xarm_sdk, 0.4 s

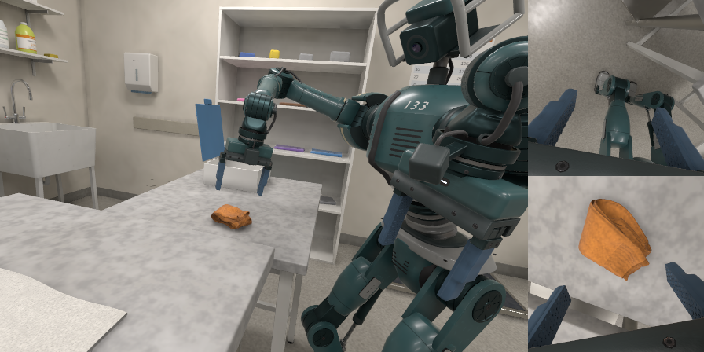R 462 -92 970, 14 -8 -99, -99 -8 -13, 101. L 304 329 1017, 4 -17 -98, 17 -97 18, 80. Base. Camera 558 571 1177, -22 -94 -25, -97 21 9
right.set_servo_cartesian([462.0, -91.7, 970.1, -172.3, -5.2, -86.2])
right.set_gripper_position(781)
left.set_servo_cartesian([303.8, 329.0, 1016.5, 169.7, -0.6, 10.3])
left.set_gripper_position(621)
base.move(0.0, 0.0, 0.0)

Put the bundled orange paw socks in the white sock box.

right.set_servo_cartesian([464.7, -101.3, 960.9, -179.7, -0.9, -67.7])
right.set_gripper_position(846)
left.set_servo_cartesian([303.8, 329.0, 1016.4, 169.7, -0.6, 10.2])
base.move(-0.1, 0.0, 0.0)
